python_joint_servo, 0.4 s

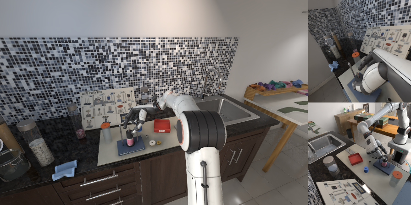R joints 10 26 84 31 93 -74, 638 139 140, -41 59 -69, 82 58 0, 28, tips 22 32 176, 22 101 178, 9 62 105, -14 57 94, -30 55 84. Torso joints 430. Camera 31 135 618, 86 -20 -46, -23 -97 0
arm.servo_j([0.172, 0.461, 1.461, 0.535, 1.626, -1.298])
arm.gripper.move(0.028)
arm.move_thumb(0.022, 0.032, 0.176)
arm.move_index(0.022, 0.101, 0.178)
arm.move_middle(0.009, 0.062, 0.105)
arm.move_ring(-0.014, 0.057, 0.094)
arm.move_little(-0.030, 0.055, 0.084)
torso.move(0.430)

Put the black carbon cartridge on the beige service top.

arm.servo_j([0.172, 0.465, 1.469, 0.540, 1.618, -1.305])
arm.gripper.move(0.029)
arm.move_middle(0.009, 0.062, 0.104)
arm.move_ring(-0.014, 0.058, 0.093)
arm.move_little(-0.030, 0.056, 0.084)
